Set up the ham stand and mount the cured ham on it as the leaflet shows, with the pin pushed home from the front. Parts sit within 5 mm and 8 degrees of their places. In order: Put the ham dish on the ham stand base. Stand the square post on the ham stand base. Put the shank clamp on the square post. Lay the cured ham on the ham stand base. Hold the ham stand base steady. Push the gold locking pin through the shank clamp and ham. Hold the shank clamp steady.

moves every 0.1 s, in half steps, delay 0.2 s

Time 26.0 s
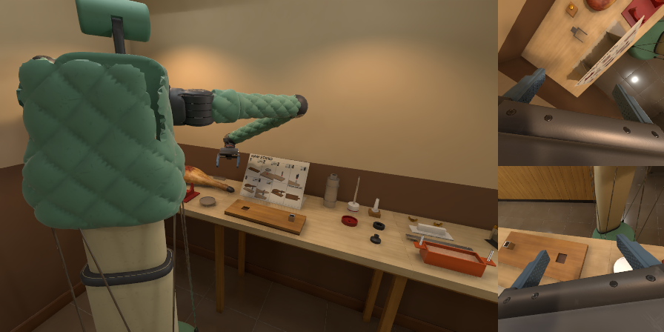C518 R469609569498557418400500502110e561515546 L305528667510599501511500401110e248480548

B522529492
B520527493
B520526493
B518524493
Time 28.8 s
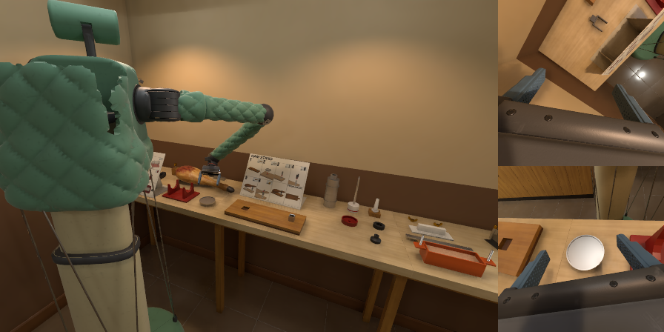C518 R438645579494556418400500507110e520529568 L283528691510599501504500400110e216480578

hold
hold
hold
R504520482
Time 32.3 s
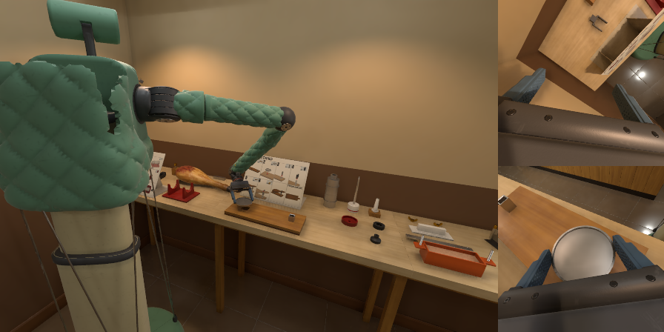C518 R498656546530558424407500463098e541530527 L283528691510599501504501400110e216480578

hold
R499496497
hold
R499496497
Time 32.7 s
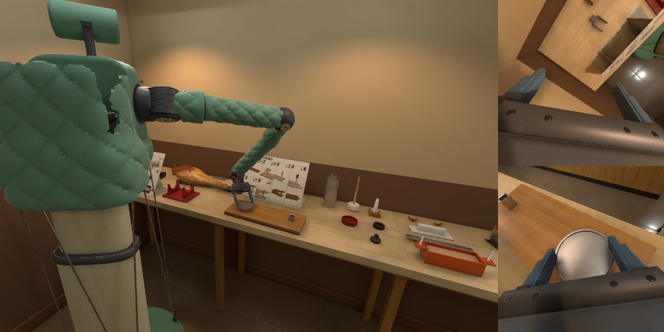C518 R499657546531558424407501463084e541530527 L283528692510599501504500400110e216480578

hold
hold
R499496497500500500526
hold
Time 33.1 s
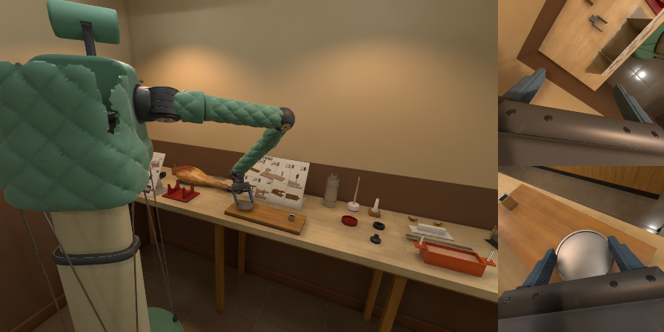C518 R499657546531558424407501463084e541530527 L283528691510599501504500400110e216480579

hold
hold
R498500499
R498510499498500499500
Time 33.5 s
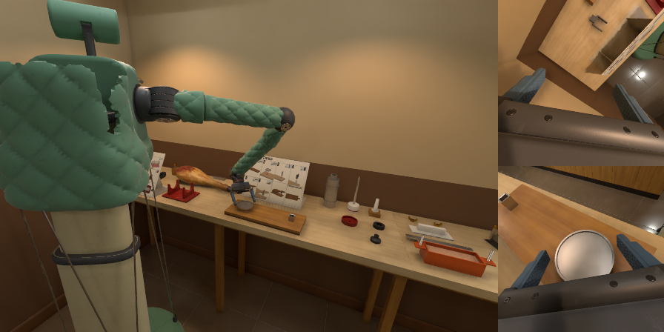C518 R499657546531558424407501463110e541530527 L283528692510599501504500400110e216480578

R499518497
R499512497
hold
R499496497500498500474
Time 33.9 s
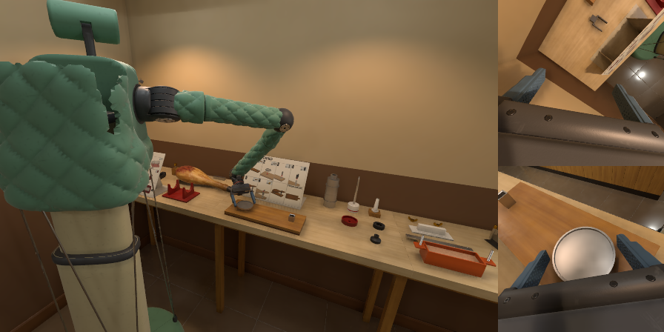C518 R499660546531557424407501463110e540531529 L283528692510599501504500400110e216480578

hold
R497496497500500500500
hold
R498498499
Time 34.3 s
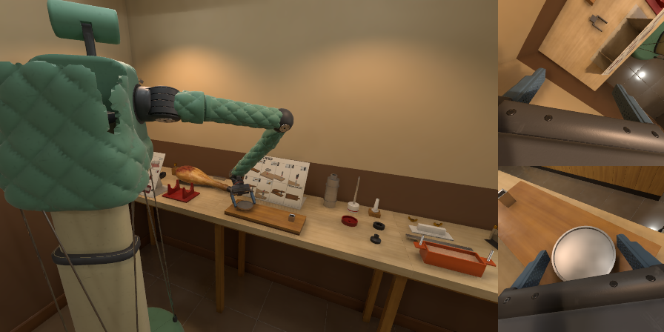C518 R499660546532557424408500462100e540532530 L283528691510599501504500400110e216480578

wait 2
R498492499
R499486497
R503484492502498501500
R504486489502496501500
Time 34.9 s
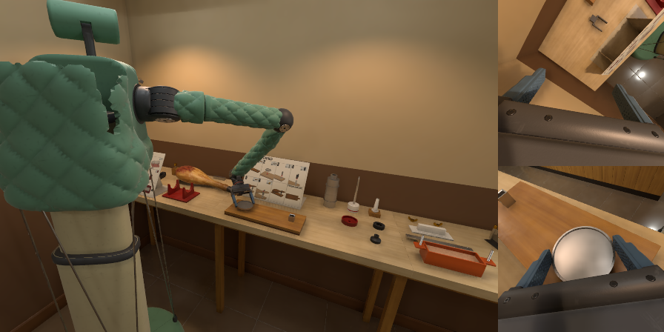C518 R499659546531557424407500462098e540532529 L283528692510599501504500400110e216480579

R503490491
R499492496
hold
hold
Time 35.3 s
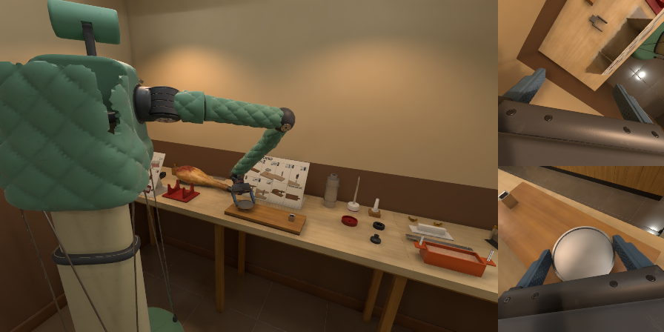C518 R500658545532558425408500460098e541530527 L283528691510599501504500400110e216480578

hold
R499498497498504499500
R501502496498506499500
R501506496499506497500
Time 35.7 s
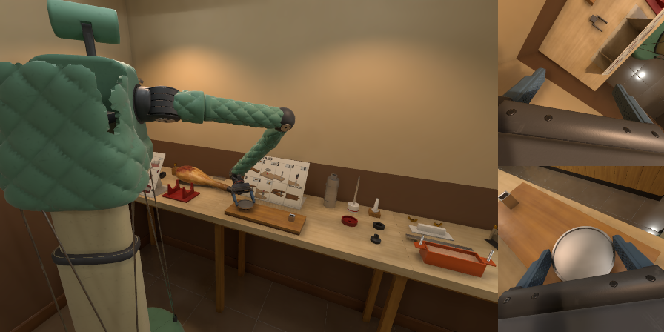C518 R500658545532557425408500460098e541530527 L283528692510599501504500400110e216480579

R499506497
R499506497
R499504497
R499506497
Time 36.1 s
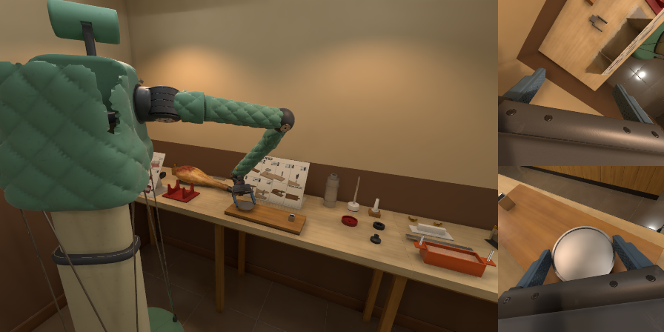C518 R500659544530556423407501464098e541531528 L283528691510599501504500400110e216480578

R499508497502500501500
R499506497
R499504497
R499502497
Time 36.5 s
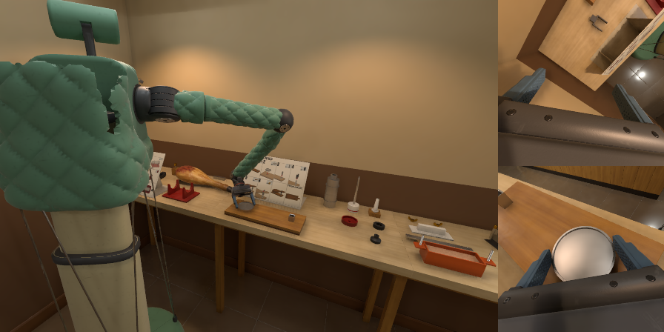C518 R500661545530557423407501464098e540532529 L283528692510599501504500400110e216480578

R499498497
hold
hold
R499496497500500500514
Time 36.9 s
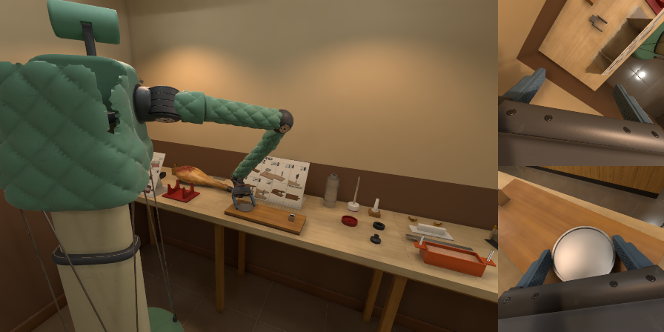C518 R500663544530557423407501464098e540533530 L283528692510599501504500400110e216480578

hold
hold
hold
hold
hold
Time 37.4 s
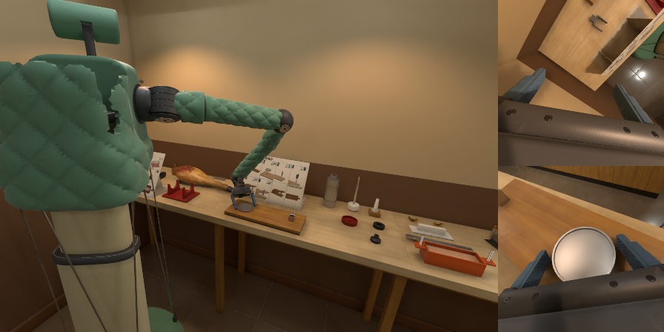C518 R500663544530557423407500464110e540533529 L283528691510599501504500400110e216480578

R494476511
R489454526
R481446542505498510500
R475450555510494520500
R466460569516492527500
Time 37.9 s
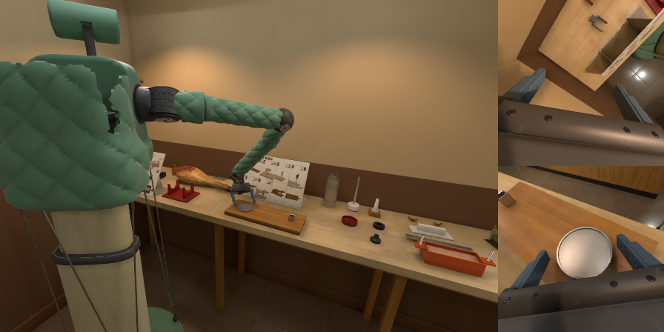C518 R499657549529558424407500464110e540531529 L283528692510599501504500400110e216480578

R458468579519492530500e497486516
R455472588519492530500
R455476590520490528500
R455482590522488529500
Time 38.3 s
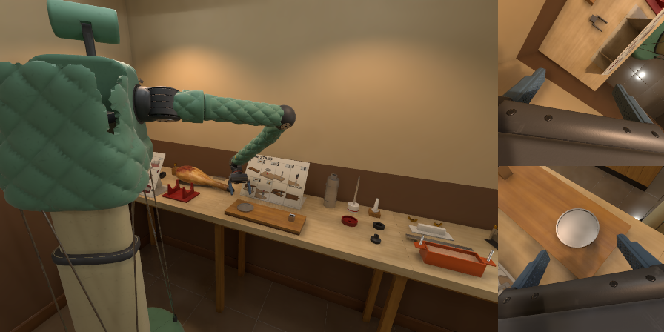C518 R492650564520571433410486458110e542528526 L283528691510599501504501400110e216480578

R455484590522488529500
R454484592524488529500
R456484591524488527500
R459486590525488525500e484502541
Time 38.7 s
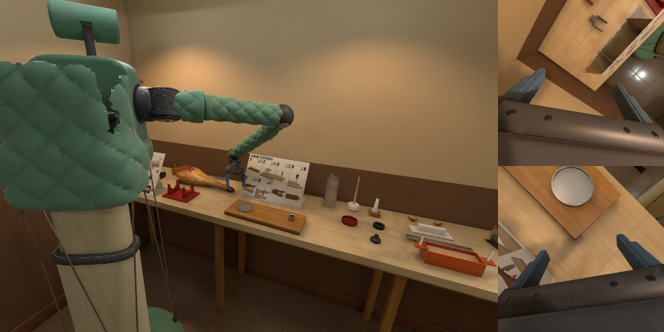C518 R482647584509584446419475447110e540527530 L283528692510599501504500400110e216480579

R460488594525486525500e483500545
R460492594526486524500e479504550
R455496595528486522500
R454500596528484522500
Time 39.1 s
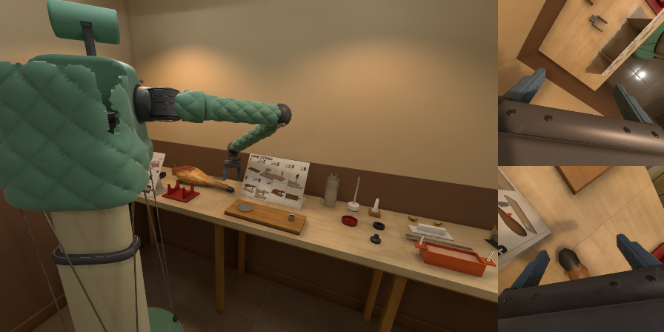C518 R474645604497592462429471435110e538526536 L283528691510599501504501400110e216480578

R458504591529484520500
R457508589530486519500
R456510584530486519500
R453514588532484519500e469520555
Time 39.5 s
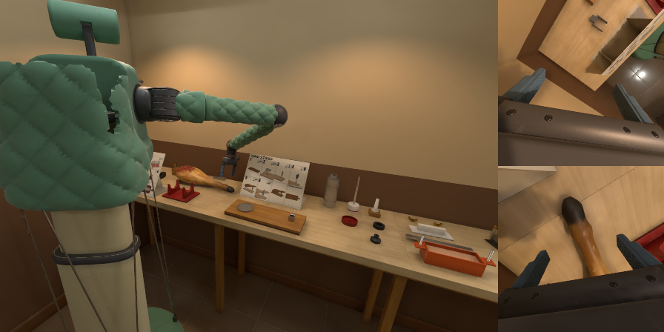C518 R465646625485597480442475422110e535528543 L283528692510599501504500400110e216480578

R455518588532484517500
R453522588533484515500
R453524581532486513500
R462518567528490512500
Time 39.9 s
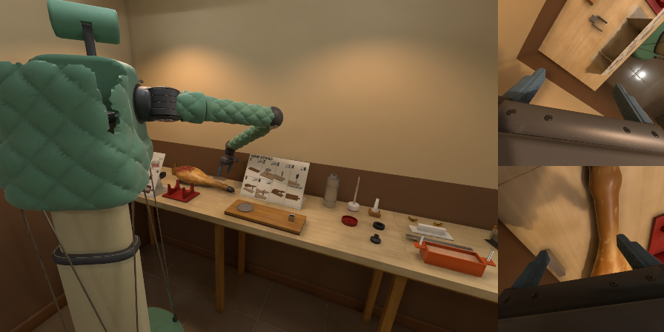C518 R456650645474597499454487412110e531531551 L283528691510599501504501400110e216480578

R472514550521492507500
R485506526513496505500
hold
hold
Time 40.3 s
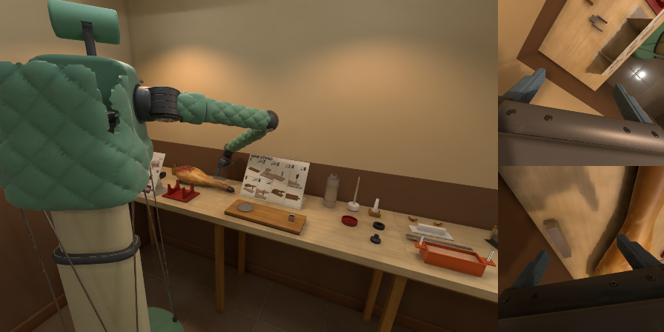C518 R448654659467593513462499408110e526537557 L283528692510599501504500400110e216480578

hold
R490518505
R485540514e463528547
R480548516500502500500
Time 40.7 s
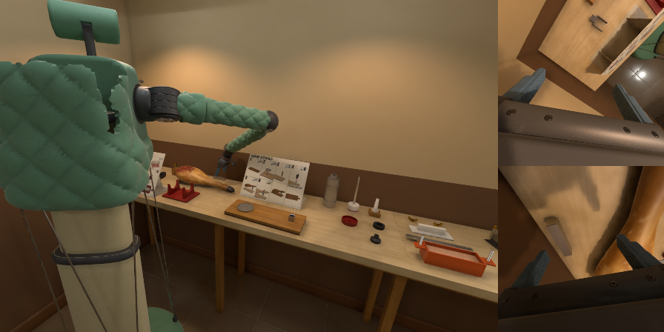C518 R448654659466593514462500408110e526537558 L283528691510599501504501400110e216480578

R482540515
R487534508
R489526502
R489522501
